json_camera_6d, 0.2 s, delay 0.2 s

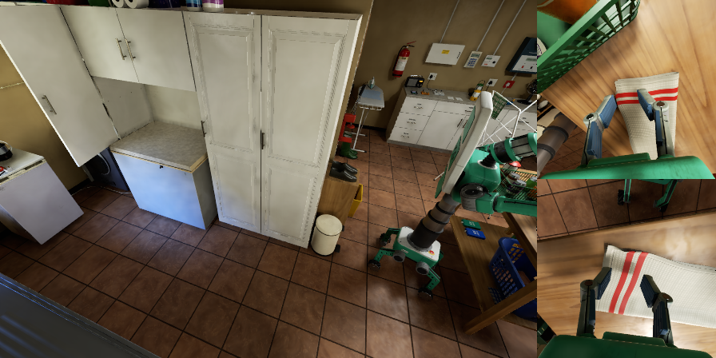R 1661 384 1312, -2 77 64, 65 -47 59, 47. L 1923 158 1514, -2 77 63, 76 42 -50, 36. Base. Camera 2028, 2 -78 -63
{"right": {"position": [1.661, 0.384, 1.312], "rotation": [-0.755, -0.428, 0.496, 0.655, -0.475, 0.588], "gripper": 0.047}, "left": {"position": [1.923, 0.158, 1.514], "rotation": [0.652, -0.469, 0.596, 0.758, 0.424, -0.495], "gripper": 0.036}, "base": [0.000, 0.000, 0.000]}

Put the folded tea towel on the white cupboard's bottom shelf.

{"right": {"position": [1.664, 0.384, 1.310], "rotation": [-0.756, -0.427, 0.497, 0.655, -0.465, 0.596], "gripper": 0.047}, "left": {"position": [1.923, 0.157, 1.513], "rotation": [0.652, -0.469, 0.596, 0.758, 0.424, -0.495], "gripper": 0.036}, "base": [0.000, 0.000, 0.000]}
